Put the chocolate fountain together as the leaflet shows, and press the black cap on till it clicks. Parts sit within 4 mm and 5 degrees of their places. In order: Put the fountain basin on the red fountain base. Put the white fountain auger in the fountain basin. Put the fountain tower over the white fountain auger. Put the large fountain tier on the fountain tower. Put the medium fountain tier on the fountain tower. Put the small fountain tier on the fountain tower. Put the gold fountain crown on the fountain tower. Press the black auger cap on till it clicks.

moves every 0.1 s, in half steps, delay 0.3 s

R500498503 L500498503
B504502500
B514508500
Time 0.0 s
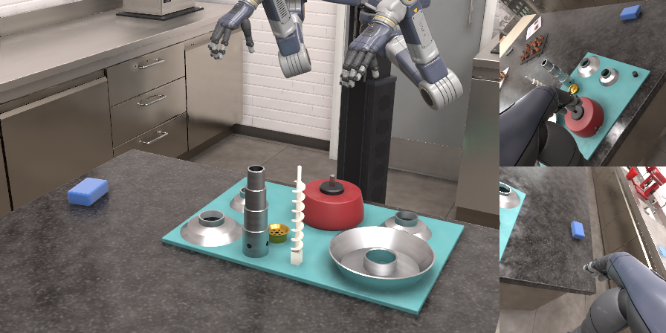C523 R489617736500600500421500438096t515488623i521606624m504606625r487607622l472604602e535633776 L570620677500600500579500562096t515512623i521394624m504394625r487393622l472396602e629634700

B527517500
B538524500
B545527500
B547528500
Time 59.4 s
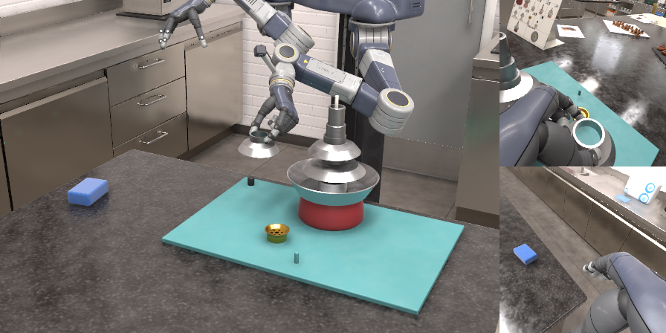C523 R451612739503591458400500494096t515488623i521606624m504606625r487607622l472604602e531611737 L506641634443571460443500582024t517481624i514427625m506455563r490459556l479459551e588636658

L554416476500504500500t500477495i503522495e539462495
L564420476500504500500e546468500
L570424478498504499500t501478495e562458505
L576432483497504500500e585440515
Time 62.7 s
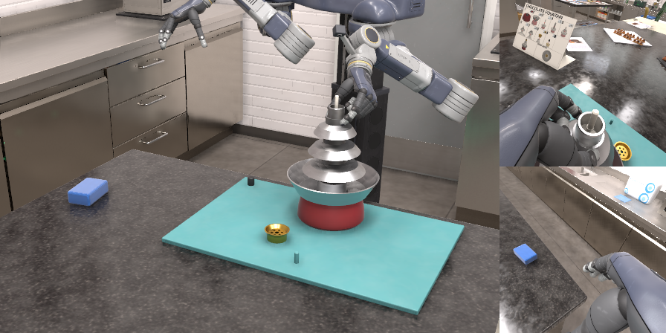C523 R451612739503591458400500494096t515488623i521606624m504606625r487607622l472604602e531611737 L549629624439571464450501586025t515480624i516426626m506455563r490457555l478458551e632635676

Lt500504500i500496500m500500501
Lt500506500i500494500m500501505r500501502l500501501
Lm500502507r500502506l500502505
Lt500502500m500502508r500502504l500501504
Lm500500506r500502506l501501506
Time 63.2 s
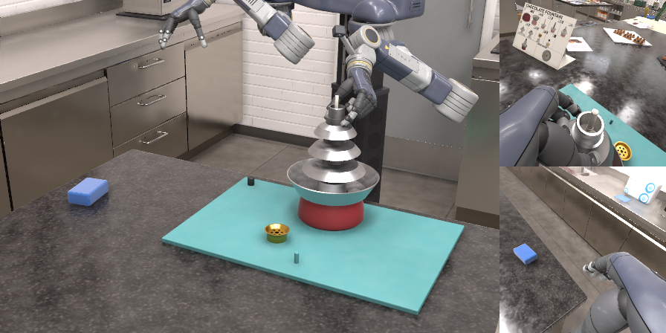C523 R451612739503591458400500494096t515488623i521606624m504606625r487607622l472604602e531611736 L549629624439571464450501586031t515485624i516422626m506455563r490457556l478458551e632635676

L504494505t500505500i499495500m500499504r500501505
L513478510l501501504
L521462511m500500501r500500502
L513450503502500497500r500500501e502458484
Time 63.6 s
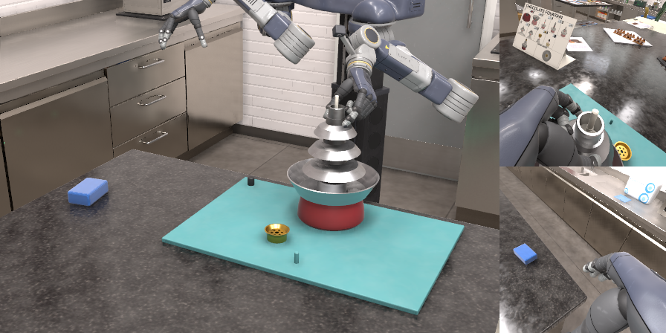C523 R451612739503591458400500494096t515488623i521606624m504606625r487607622l472604602e531611737 L549629625439571464450501586037t514489624i515417626m506457573r490460563l479461558e632635676

L494444485505500494500r500500501e485438461
L468446463507498488500e457422442
L447454447511496483500e433418433
L435472437512494481500e421424439
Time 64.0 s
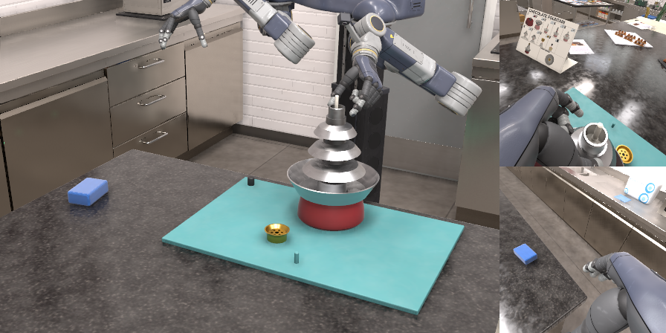C523 R452612739502591458400500494096t515488623i521606624m504606625r487607622l472604602e531611737 L552621625440572465450501586043t515493624i515413626m506457574r490460565l479461559e633630675

L430498436513494480500e413444449
L429520441511494479500e409460458
L431542449513494477500e409474468
L437562457513494477500e408488475
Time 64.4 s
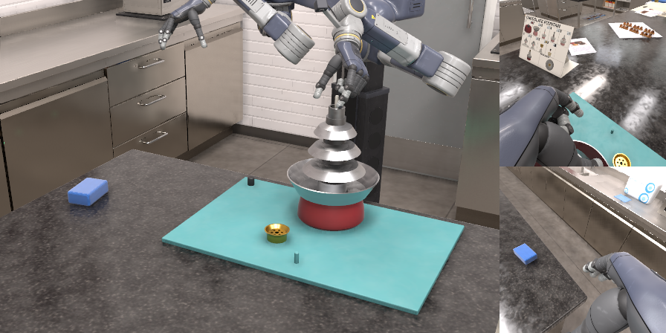C523 R451612739503591458400500494096t515488623i521606624m504606625r487607622l472604602e531611736 L539614610453583471447500585043t515493624i515413626m506457574r490460566l479461560e615610659

L444580465514492475500e415504483
L451590472514492475500e416512488
L457596480514494475500e419518494
L465598486514494475500e423526499
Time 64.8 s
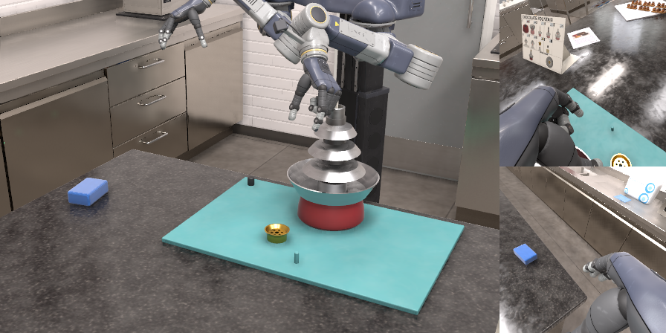C523 R451612739502591458400500494096t515488623i521606624m504606625r487607622l472604602e531611737 L525627600470593479443500582043t515493624i515413626m506457574r490460566l479461560e596607654

L469596491513494477500e422528503
L474598495513494477500e426528508
L480598497513494477500e425530513
L483598499511494479500e425534518
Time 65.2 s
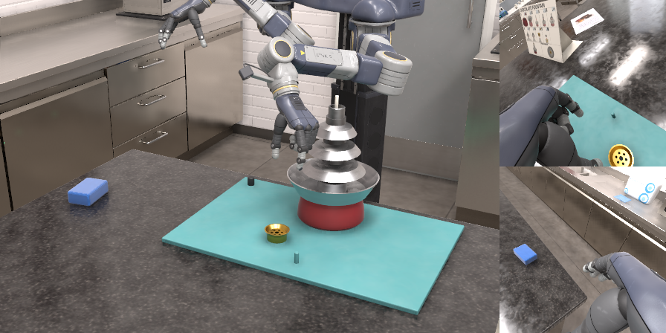C523 R451612739503591458400500494096t515488623i521606624m504606625r487607622l472604602e531610737 L518646597486598488439502579043t515493624i515413626m506457574r490460566l479461560e583610653

L489594501510496480500e427534522
L495574504508498486500e443526519
L498548503505498491500
L500522503
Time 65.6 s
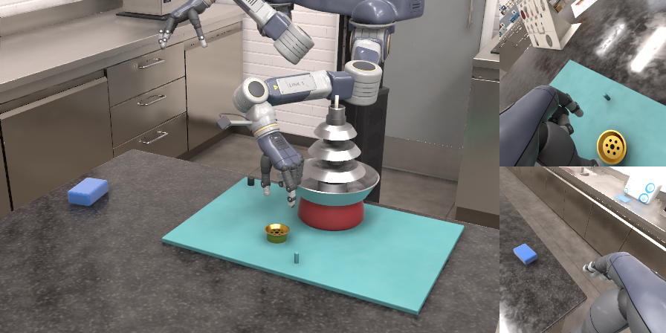C523 R451612739502591458400500494096t515488623i521606624m504606625r487607622l472604602e531611737 L514671596505600499436505577043t515493624i515413626m506457574r490460566l479461560e563618657

hold
L502498504500500500500
hold
hold
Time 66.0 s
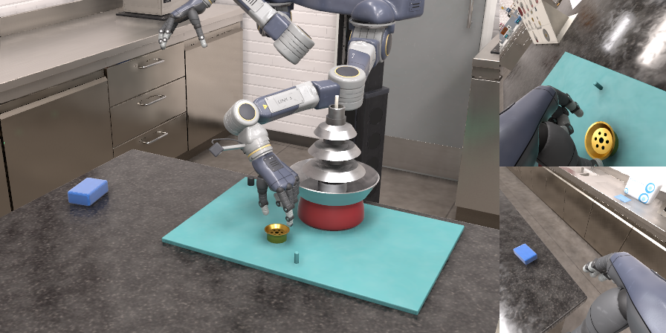C523 R451612739503591458400500494096t515488623i521606624m504606625r487607622l472604602e531611737 L514677596510600501436505577043t515493624i515413626m506457574r490460566l479461560e559621659

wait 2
Lt500501500i501498500m500500502
Lt500505500i503493500m499499514
Lt500512500i506487500m498486535
Lt501516499i506485499m499455546
Lt501513499i506490499m501446534
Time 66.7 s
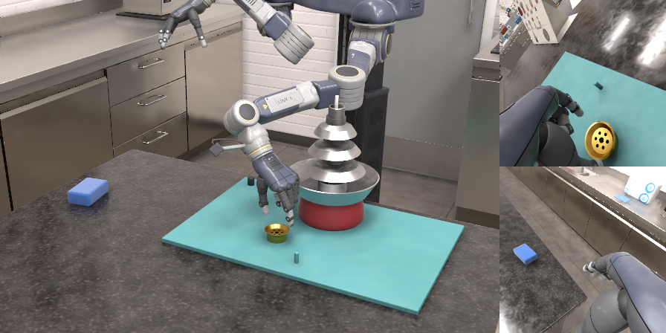C523 R451612739503591458400500494096t515488623i521606624m504606625r487607622l472604602e531611737 L514677596510600501436505577046t514495624i516411626m506457579r490460566l479461560e558621659

Li504495499m502454514
Lt500503499m501476501
hold
hold
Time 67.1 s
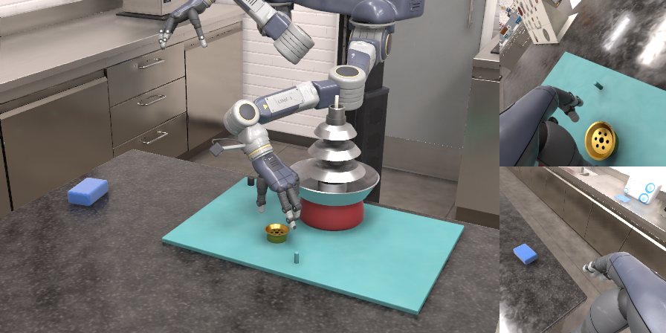C523 R451612739503591458400500494096t515488623i521606624m504606625r487607622l472604602e531611737 L514677596510600501436505577096t515511623i523396625m506404626r490460566l479461560e558620659

L501506506t500490501i500510501m500510500
L502514507i500512501m500512501
L502522507t500491501i500505500m500506500
L501526506t500493501i500504500m500505500
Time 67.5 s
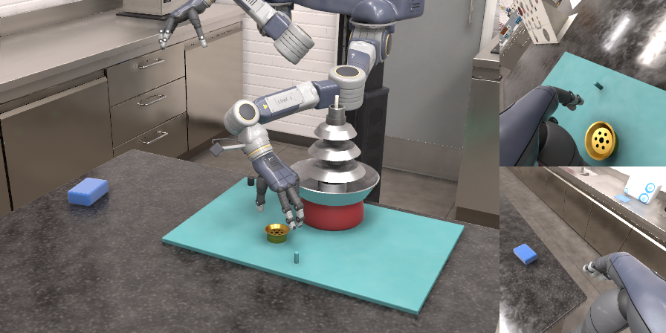C523 R451612739503591458400500494096t515488623i521606624m504606625r487607622l472604602e531611737 L514678596510600501436505577096t515510623i524398625m506397625r490460566l479461560e558621659

L499528504t500493501i500504500m500505500
L500526503t500490500i500509500m500509500
L503520502t500498500i499500500m500501500
L503516502t500488499i499505500m500506499r500500498l500500498
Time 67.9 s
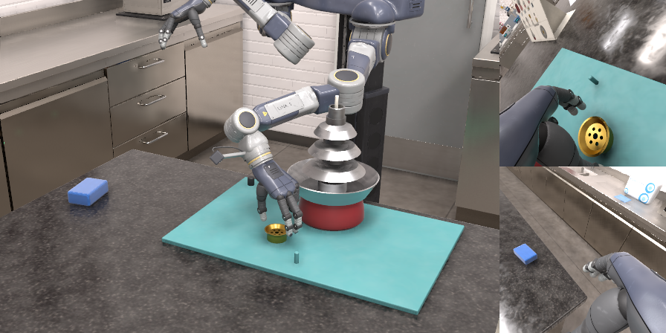C523 R451612739503591458400500494096t515488623i521606624m504606625r487607622l472604602e531611737 L514683597510600501436505577078t515499625i524406626m506406625r490460566l479461560e558623659

L502510504t500496500i500506500m500507500r500500501l500499500
L501506506t500490500i500510500m500512500r500500501l500500501
Lt500490500i500511500m500512500r500500501l500500501
Li500512500m500511500
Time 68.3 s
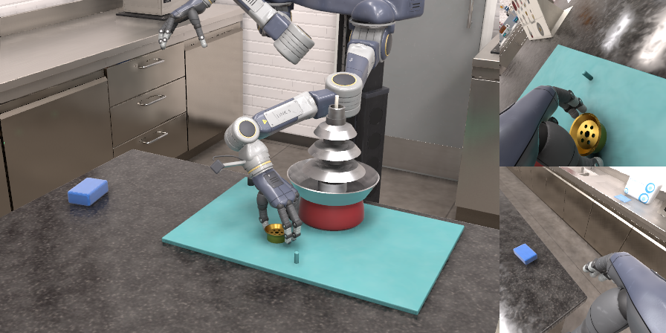C523 R451612739503591458400500494096t515488623i521606624m504606625r487607622l472604602e531611737 L514688596510600501436505576058t515488624i523414626m506415625r490460565l479461559e557626660

Lt500493499i500504499m500504499r500500499l500500499
Lt501480495i499509498m500509497r500500497l500500498
L500496503t503466489i498515496m500515495l501500497
L499476504500504500500t503465488i498518496m500516494r500500497
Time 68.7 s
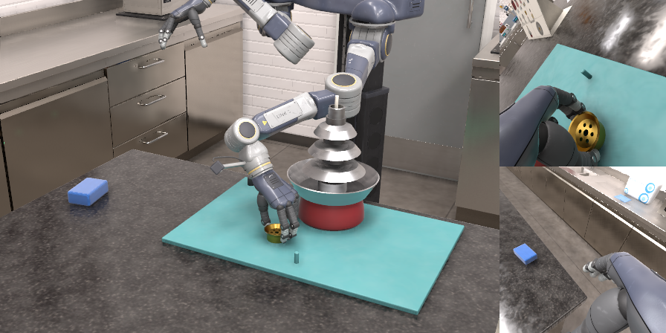C523 R451612739503591458400500494096t515488623i521606624m504606625r487607622l472604602e531611737 L514688597510600501436505577041t515482625i524424626m506426625r490460566l479461560e557626660

L500450507500510500500t504465488i498521496m500519494r500500497l501499497
L501420508499518502500i498521495r500500497
L499400512499526502500t503468489i498520496m500517495r500500497l500500498e548456477
L499390517500532500500t503471491i498516497m500515496r500500497l500500498e549448479
